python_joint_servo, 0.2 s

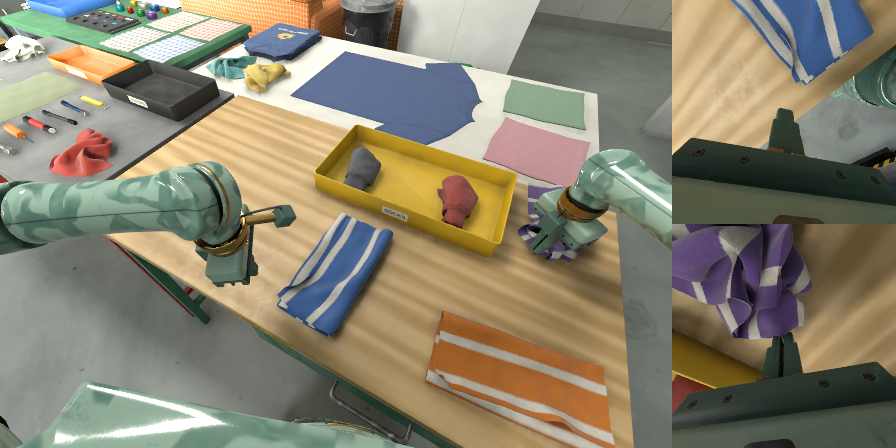R joints 63 42 -64 66 98 -101 113, 546 -363 882, 0 -1 -100, -88 -47 0, 3. L joints 63 54 -75 136 100 -115 40, 344 202 964, 14 0 -99, -96 -25 -13, 0. Torso joints 377. Base. Head 10 52. Camera 127 13 1406, 61 11 -79, 17 -99 0
right.servo_j([1.093, 0.742, -1.109, 1.160, 1.711, -1.756, 1.966])
right.gripper.move(0.003)
left.servo_j([1.107, 0.945, -1.309, 2.373, 1.737, -2.001, 0.703])
left.gripper.move(0.000)
torso.move(0.377)
base.move(0.000, 0.000, 0.000)
head.move(0.173, 0.907)

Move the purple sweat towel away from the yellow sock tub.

right.servo_j([1.099, 0.787, -1.107, 1.257, 1.757, -1.802, 1.982])
right.gripper.move(0.005)
left.servo_j([1.107, 0.945, -1.309, 2.373, 1.736, -2.000, 0.703])
